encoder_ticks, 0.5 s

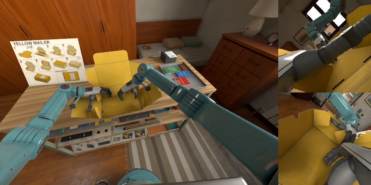R joints 69 0 -56 46 79 -71 -62, 560 35 836, 1 1 -100, -5 100 1, 75, tips 16 0 124, 21 90 125, 4 90 125. L joints 49 25 -23 50 104 -77 -90, 573 180 832, 11 -53 -84, -17 82 -54, 59, tips 122 0 32, 21 -74 125, 4 -74 125. Torso joints 279. Base. Head -4 48. Camera 155 -6 1333, 67 -5 -74, -7 -100 0
2836,2051,1416,2573,2943,1240,1341,75,16,0,124,21,90,125,4,90,125,2607,2334,1781,2619,3233,1172,1023,59,122,0,32,21,-74,125,4,-74,125,279,0,0,2048,2003,2596

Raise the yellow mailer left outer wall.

2829,2046,1421,2546,2949,1248,1316,71,16,4,125,20,90,125,4,89,125,2505,2352,1812,2733,3240,1243,1056,59,122,0,32,21,-74,125,4,-74,125,278,0,0,2048,2003,2595
